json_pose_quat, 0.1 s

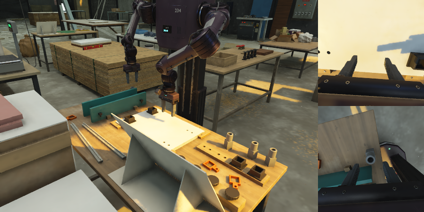R 94 -375 127, 0 1 -100, -97 26 0, 56. L 246 72 81, 0 0 -100, -13 -99 0, 65. Base. Camera 1128 744 625, -70 -58 -42, -65 76 1
{"right": {"position": [0.094, -0.375, 0.127], "rotation": [0.003, -0.609, 0.793, 0.002], "gripper": 0.056}, "left": {"position": [0.246, 0.072, 0.081], "rotation": [0.001, -0.998, 0.064, 0.000], "gripper": 0.065}, "base": [0.000, 0.000, 0.000]}

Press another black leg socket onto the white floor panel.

{"right": {"rotation": [0.002, -0.609, 0.793, 0.002]}, "left": {"position": [0.257, 0.125, 0.083], "rotation": [0.002, -0.998, 0.064, 0.001]}}
